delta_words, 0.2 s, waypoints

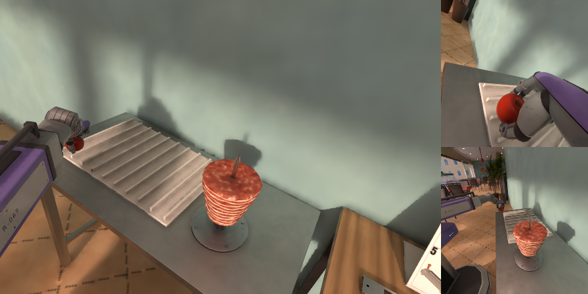R -419 582 759, -6 98 20, -26 -21 94, 53, tips 15 12 122, 24 79 123, 6 80 123, -8 29 65, -17 31 57. Base. Camera 725, 10 56 82, 98 -17 0

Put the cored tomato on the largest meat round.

R right 57 up 26 near 13 cw 2 close 15t501519497i499489499m500490498r500500499l501499501 B500500500
